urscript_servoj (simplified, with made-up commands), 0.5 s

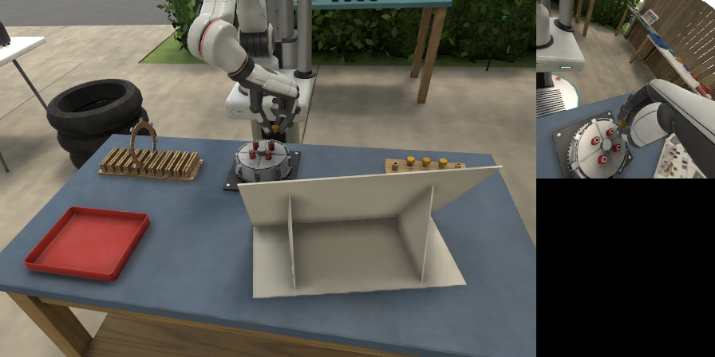R joints -5 19 95 -3 106 -162, 505 141 139, -1 0 -100, -59 81 0, 10, tips 21 50 176, 34 82 177, 9 81 178, -15 61 79, -32 59 72. Torso joints 475. Base. Camera 1304 315 636, -75 -19 -64, -19 98 -7
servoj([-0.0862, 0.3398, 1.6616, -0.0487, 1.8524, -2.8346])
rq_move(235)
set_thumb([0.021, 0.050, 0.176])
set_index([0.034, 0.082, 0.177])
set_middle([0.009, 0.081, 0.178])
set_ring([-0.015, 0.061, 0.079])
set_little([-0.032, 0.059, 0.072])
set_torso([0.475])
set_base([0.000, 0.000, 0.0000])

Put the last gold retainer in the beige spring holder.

servoj([-0.2562, 0.2214, 1.8245, 0.3157, 1.3813, -2.2102])
rq_move(255)
set_thumb([0.022, 0.062, 0.172])
set_index([0.033, 0.076, 0.176])
set_middle([0.009, 0.075, 0.175])
set_ring([-0.015, 0.062, 0.079])
set_little([-0.031, 0.059, 0.072])
